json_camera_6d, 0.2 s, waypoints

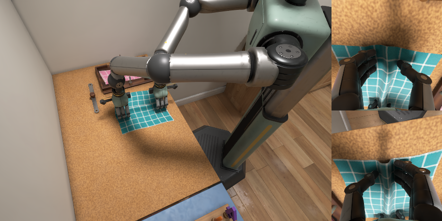R -39 -44 1123, -7 59 80, 35 77 -54, 35, tips 0 -28 145, 23 26 147, 0 25 146, -23 25 147. L -235 3 1072, -6 60 80, -34 -77 54, 46, tips 0 33 145, 23 -33 147, 0 -31 147, -23 -32 147. Base. Camera 903, 7 -58 -81
{"right": {"position": [-0.039, -0.044, 1.123], "rotation": [0.936, -0.241, 0.256, 0.345, 0.771, -0.535], "gripper": 0.035, "thumb": [0.000, -0.028, 0.145], "index": [0.023, 0.026, 0.147], "middle": [0.000, 0.025, 0.146], "ring": [-0.023, 0.025, 0.147]}, "left": {"position": [-0.235, 0.003, 1.072], "rotation": [-0.937, 0.239, -0.255, -0.343, -0.766, 0.544], "gripper": 0.046, "thumb": [0.000, 0.033, 0.145], "index": [0.023, -0.033, 0.147], "middle": [0.000, -0.031, 0.147], "ring": [-0.023, -0.032, 0.147]}, "base": [0.000, 0.000, 0.000]}

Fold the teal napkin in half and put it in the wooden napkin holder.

{"right": {"position": [-0.041, -0.045, 1.129], "rotation": [0.936, -0.243, 0.254, 0.346, 0.769, -0.537], "gripper": 0.027, "thumb": [0.000, -0.025, 0.145], "index": [0.023, 0.020, 0.147], "middle": [0.000, 0.021, 0.146], "ring": [-0.023, 0.020, 0.147]}, "left": {"position": [-0.237, 0.002, 1.079], "rotation": [-0.938, 0.239, -0.252, -0.342, -0.766, 0.545], "gripper": 0.037, "thumb": [0.000, 0.028, 0.145], "index": [0.023, -0.028, 0.147], "middle": [0.000, -0.026, 0.147], "ring": [-0.023, -0.029, 0.147]}, "base": [0.000, 0.000, 0.000]}
